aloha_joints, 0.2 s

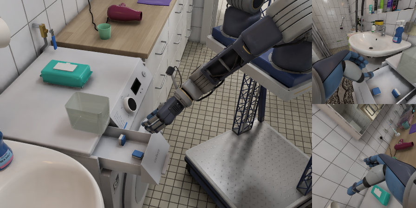R joints -9 3 -3 141 65 -71 72, 623 -258 1298, 95 -28 11, -25 -95 -20, 81, tips 13 -10 103, 18 89 104, 3 89 105, -11 90 102. L joints 33 61 43 122 15 -55 14, 763 83 953, 51 -51 -69, -74 -67 -5, 24, tips 13 -21 104, 18 -58 105, 3 -57 105, -10 -58 102. Torso joints 629. Camera 1120 719 1635, -40 -65 -64, -86 51 1
[0.570, 1.059, 0.750, 2.134, 0.254, -0.966, 0.237, 0.30, 0.013, -0.021, 0.104, 0.018, -0.058, 0.105, 0.003, -0.057, 0.105, -0.010, -0.058, 0.102, -0.159, 0.058, -0.044, 2.469, 1.133, -1.239, 1.249, 1.00, 0.013, -0.010, 0.103, 0.018, 0.089, 0.104, 0.003, 0.089, 0.105, -0.011, 0.090, 0.102, 0.629]

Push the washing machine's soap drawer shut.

[0.663, 1.142, 0.721, 2.202, 0.119, -1.027, 0.268, 0.30, 0.013, -0.020, 0.104, 0.018, -0.059, 0.105, 0.003, -0.057, 0.105, -0.010, -0.058, 0.102, -0.159, 0.061, -0.044, 2.470, 1.133, -1.240, 1.252, 1.00, 0.013, -0.010, 0.103, 0.018, 0.089, 0.104, 0.003, 0.089, 0.105, -0.011, 0.090, 0.102, 0.630]
